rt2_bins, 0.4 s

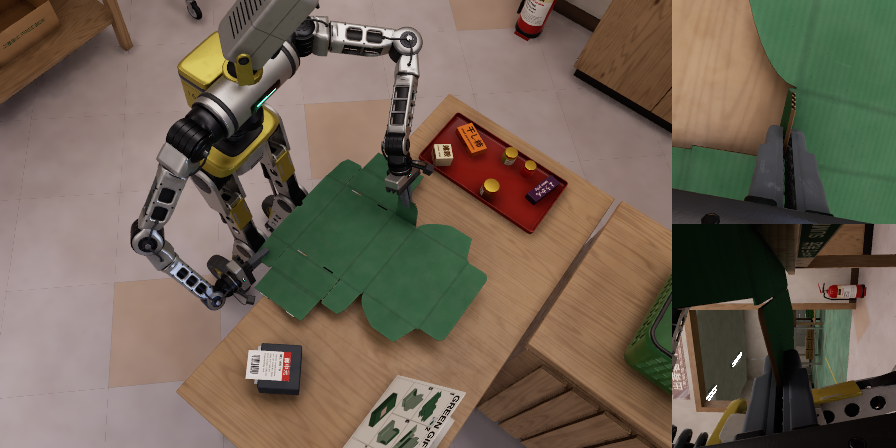R 249 -211 781, 16 99 5, 22 1 -98, 2. L 524 132 914, 44 -14 -89, -4 -99 14, 4. Base. Camera 787 -715 2448, -23 38 -90, 81 59 5

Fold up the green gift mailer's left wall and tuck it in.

0 128 128 128 128 128 128 254 129 103 127 210 124 139 239 128 128 128
